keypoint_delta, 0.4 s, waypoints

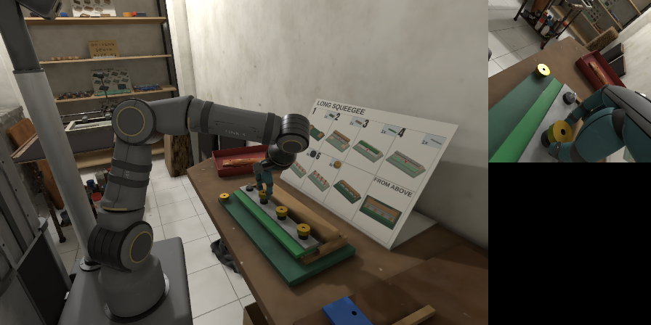R 37 348 588, -1 100 0, -39 0 92, 13, tips 13 21 104, 13 55 105, 6 38 53. Base. Camera 1280, -2 40 91, 100 5 0

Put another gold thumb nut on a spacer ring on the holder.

R500505499490499510512500490t502509498i500492498m500500500
